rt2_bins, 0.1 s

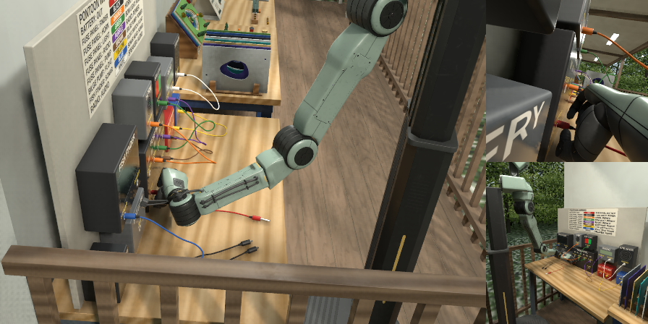R 621 144 44, 54 -35 -77, 16 -85 50, 13, tips 22 33 129, 23 78 131, 8 53 85, -13 48 77. Base. Camera 80 1264 964, 20 -82 -54, -96 -28 6

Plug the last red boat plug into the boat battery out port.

0 119 130 132 129 129 133 230 128 128 128 128 128 128 128 128 128 128 128 128 128 128 128
